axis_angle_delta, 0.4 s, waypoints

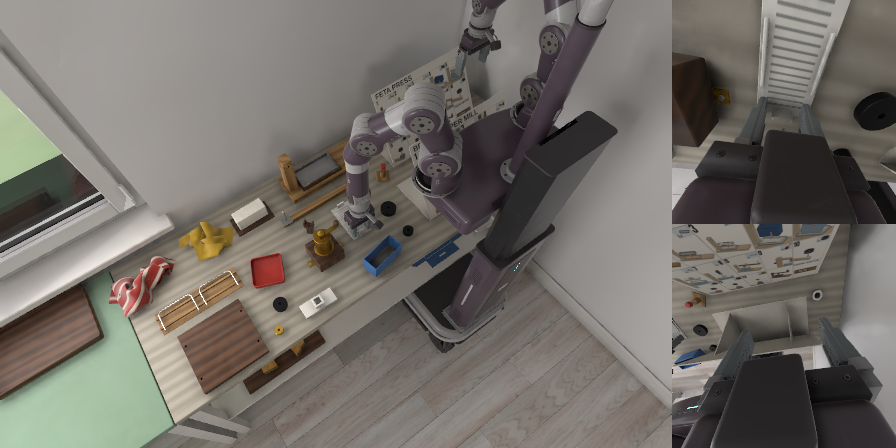R 351 -218 350, 0 0 -100, 0 -100 0, 94. L 214 346 24, 0 0 -100, -3 -100 0, 46. Base. Camera -407 756 1345, 45 -23 -86, -56 -83 -7

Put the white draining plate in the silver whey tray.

right position: 0.0 -0.1 0.0
left position: 0.0 0.0 0.0; rotation: -0.62 -0.15 0.77 0.7; gripper: 1.8
base: 0.0 -0.1 0.0
